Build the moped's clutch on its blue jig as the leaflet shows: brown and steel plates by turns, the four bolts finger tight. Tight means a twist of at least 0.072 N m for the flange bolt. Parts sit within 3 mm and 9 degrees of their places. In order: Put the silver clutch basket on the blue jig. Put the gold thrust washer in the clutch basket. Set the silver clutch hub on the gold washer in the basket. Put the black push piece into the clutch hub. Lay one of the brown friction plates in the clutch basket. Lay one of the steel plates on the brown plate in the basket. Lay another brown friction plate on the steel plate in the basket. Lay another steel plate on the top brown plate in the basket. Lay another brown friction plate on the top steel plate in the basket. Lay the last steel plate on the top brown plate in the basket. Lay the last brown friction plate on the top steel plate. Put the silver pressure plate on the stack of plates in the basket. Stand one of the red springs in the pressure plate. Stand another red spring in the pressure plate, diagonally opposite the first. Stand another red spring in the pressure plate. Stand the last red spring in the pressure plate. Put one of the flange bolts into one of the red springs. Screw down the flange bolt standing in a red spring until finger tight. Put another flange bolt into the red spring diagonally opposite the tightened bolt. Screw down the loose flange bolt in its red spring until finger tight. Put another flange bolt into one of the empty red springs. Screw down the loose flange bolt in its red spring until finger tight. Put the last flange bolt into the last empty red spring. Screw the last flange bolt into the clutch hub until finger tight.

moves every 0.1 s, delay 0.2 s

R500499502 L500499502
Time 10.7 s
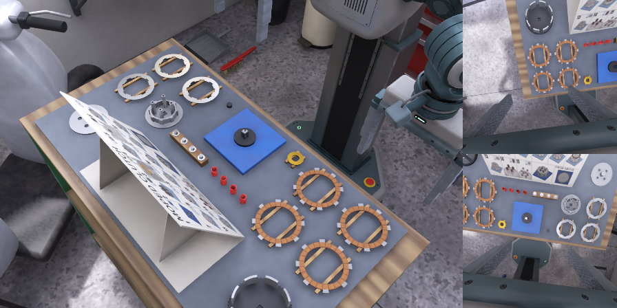C554 R503647447500600500433500574128e445618496 L570654351500600500433500574128e651570371

hold
L502498500
L504497498499499501500
L506496495499498501500
L509496493499497502500
L512495490499497502500
L515494488499496503500e515505503
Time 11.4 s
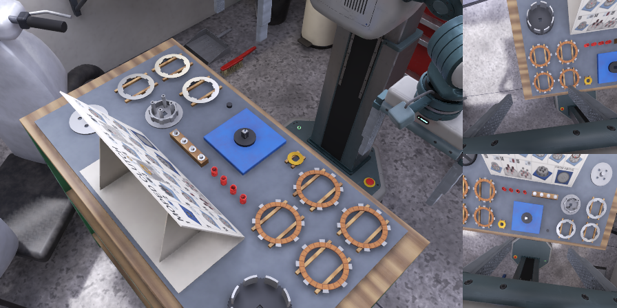C554 R503647447500600501433500574128e445618496 L571653350499600500432500574128e653571372

L517493485499495503500
L520493483498494504500
L522494482498494504500
L525495481498493504500e525514504
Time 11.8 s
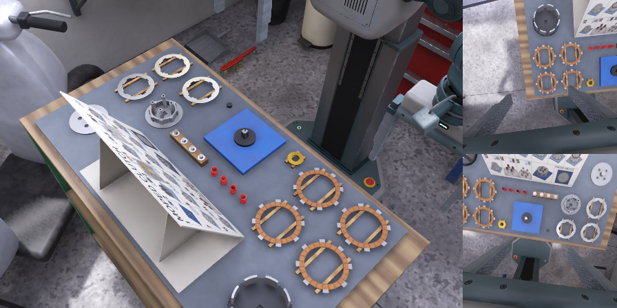C554 R503647447500600501433500574128e445618496 L576652345496600499429498570128e660573373

L527497480499493505500e526516504
L528498479499493505500e527518504
L529500479500493506500e528523503
L529503479500493506500e528526503
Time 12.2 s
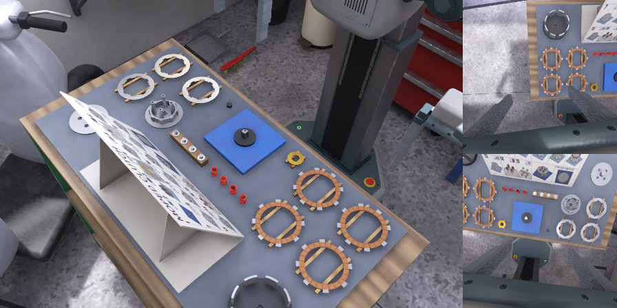C554 R503647447500600501433500574128e445618496 L583651339490599497424495565128e670579375

L529506480500492506500
L528509480501493506500
L526512482501493507500
L524515483502494507500
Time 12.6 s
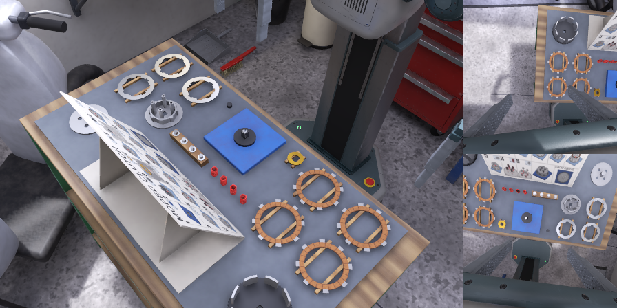C554 R503647447500600501433500574128e445618496 L593652331483599496420489558128e680589376

L520518484502494507500
L515522486503496506500
L510525487503497506500
L504527489503498506500e505544493
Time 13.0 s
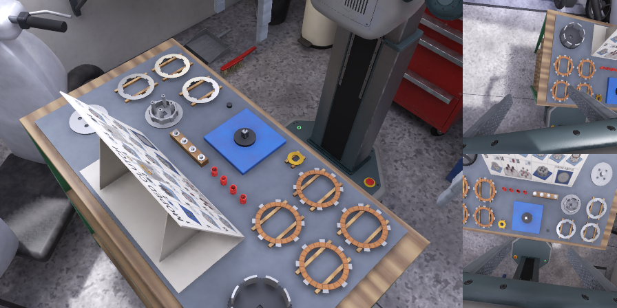C554 R503647447500600500433500574128e445618496 L600657325475597497417480552128e687604375

L499528490503498507500e502550491
L492528492503500507500e495552487
L485529493503501506500e489551485
L478529495503503505500e484552483
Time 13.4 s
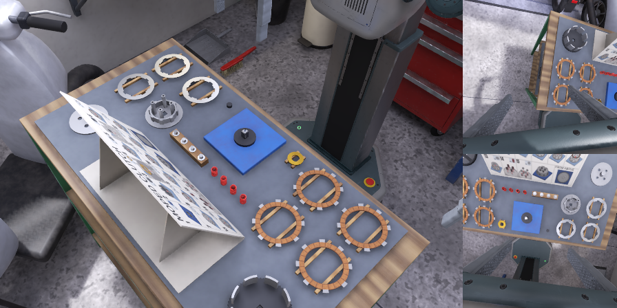C554 R503647447500600500433500574128e445618496 L602666321468595500418472549128e689617374

L472528497503504504500e478551481
L467526498503504504500e472548480
L462524500503505503500e465542478
L458523501503506501500e461538478
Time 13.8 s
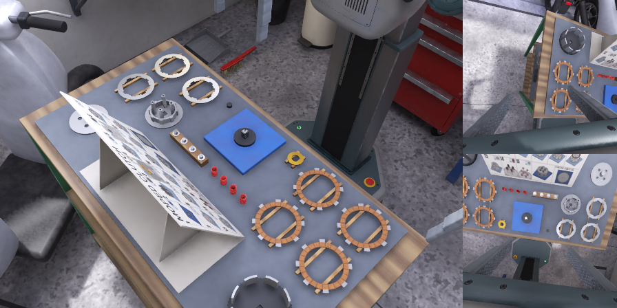C554 R503647447500600501433500574128e445618496 L595676318462593505421465551128e683632368

L454521503503507500500e454532476
L452520504502507498500e451528477
L450517506502507497500e448524478
L451515507501507495500e446518479
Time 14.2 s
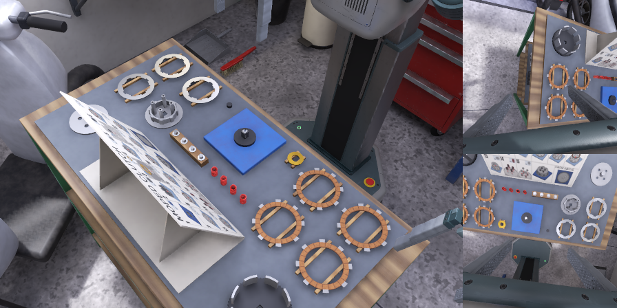C554 R503647447500600501433500574128e445618496 L581684318461592511425462554128e670643361

L451511508500507493500e443513480
L452507508499507492500e442505481
L453503509498507492500e442501483
L455499509497507491500e442496485
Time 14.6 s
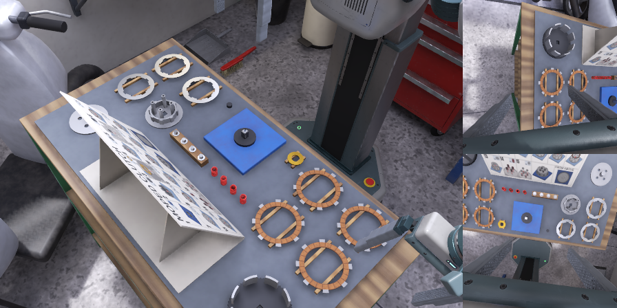C554 R503647447500600501433500574128e445618496 L565689320468593516428465560128e653648354

L458496508496506491500e445494488
L460492508496506491500e446490490
L464489507495505491500e449488492
L466487506494505492500e452487494
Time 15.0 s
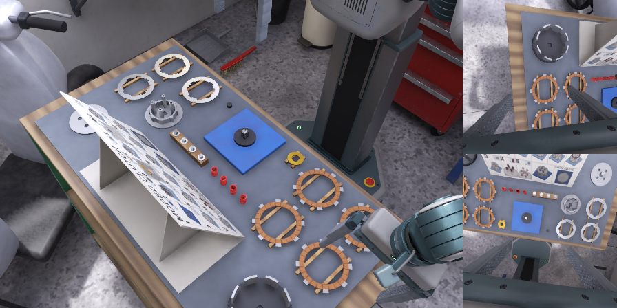C554 R503647447500600501433500574128e445618496 L551689322479597515429474566128e636646350

L470485505493505492500e456485496
L473484505493504493500e459484497
L476484505494503493500e461482498
L479485504494503494500e465483499
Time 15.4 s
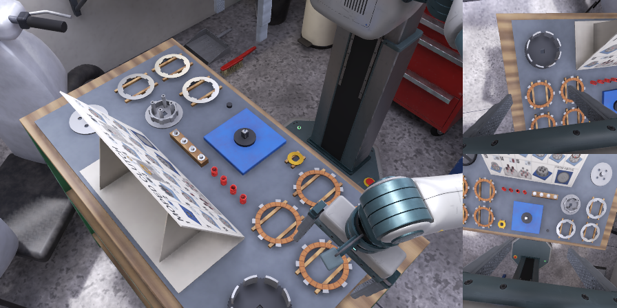C554 R503647447500600501433500574128e445618496 L540686323489599510431485571128e622642348

L482485503494503494500
L485486503495502495500
L489488503496501496500
L491490502496501497500
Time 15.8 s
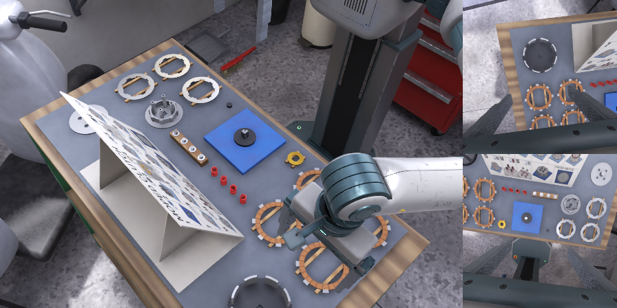C554 R503647447500600501433500574128e445618496 L533681324496600504433494574128e612637348

L494492502
hold
hold
hold
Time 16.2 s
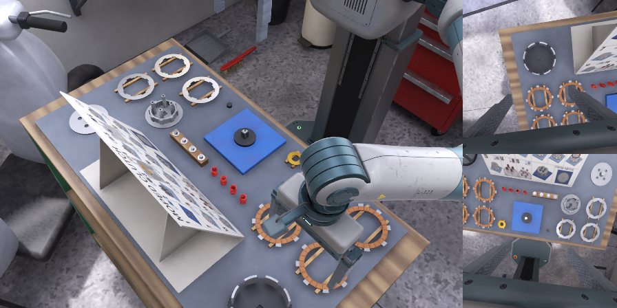C554 R503647447500600501433500574128e445618496 L530678324500600501434499575128e609635348

hold
hold
L500498502
L500497503
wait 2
L500498503
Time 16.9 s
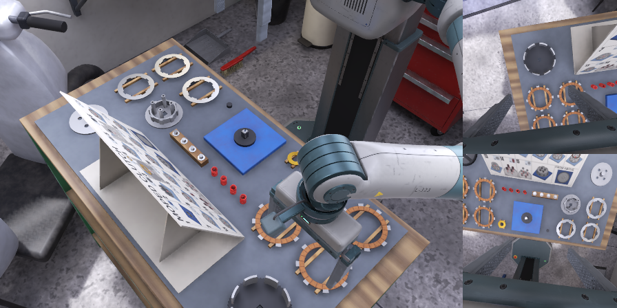C554 R503647447500600501433500574128e445618496 L530678324500600500434500575128e608635348

hold
hold
R499501502 L499500501e496496500
R494506502500503500500e495499510 L496505498e494494500
R486513503500507500500e490495522 L490512494e490493500
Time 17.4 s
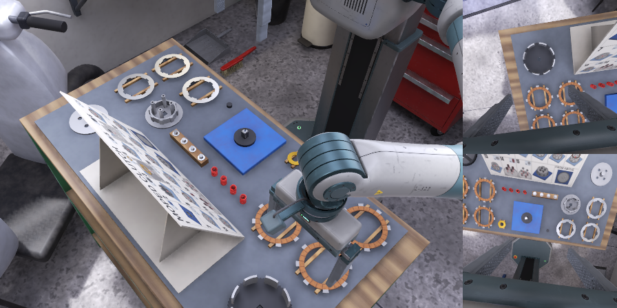C554 R503647447500600501433500574128e445618496 L530678325500600501434500575128e608634348

R474524503500511500500e485490537 L482522490e480499503
R463534503499515500460e483486548 L474532486
R453545503499519500460e483489553 L467541481
R446551503499522500461e484504549 L465547479
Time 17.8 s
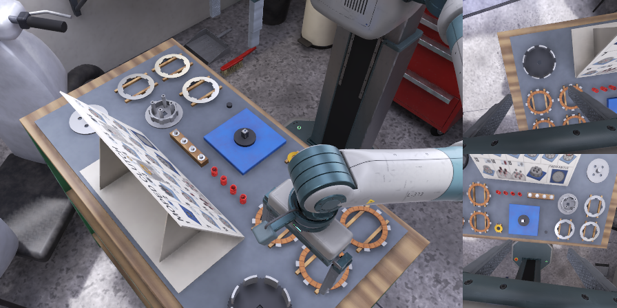C554 R496654448500600501441499581122e441615505 L525684322500600501434499575128e604633349

R443554503499524500500e485520544 L469549481
R442554503499525500500 L477547486
R442555503499525500500 L486538492
R444555503499524501500 L494529497
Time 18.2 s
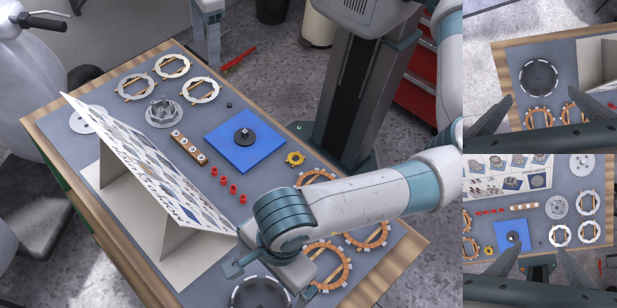C554 R479671448501600501463500593083e436618520 L515699315500600502434499575128e592639352

R445556504500524501500 L498517500
R446555505500523501500
R453554504500521501500
R462551503499517501500
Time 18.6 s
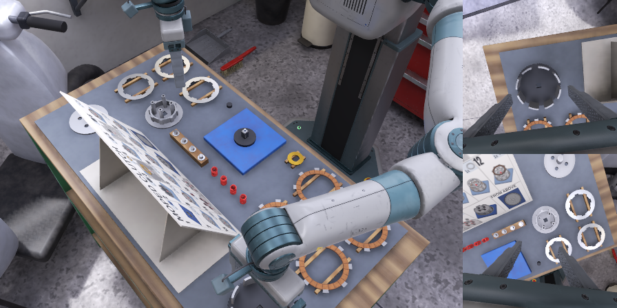C554 R460689448501600501490500599083e434629529 L513707314500600501434500575128e589643353

R476543503499511501500
R487533502
R496519501
R499509501
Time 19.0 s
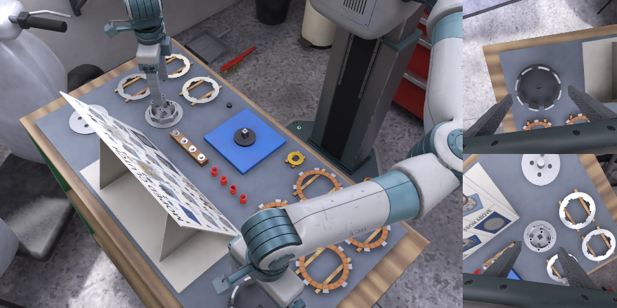C554 R450704449501600500505500600083e434638533 L513707314500600500434500575128e590643353

hold
hold
L500499501
hold
R501499501
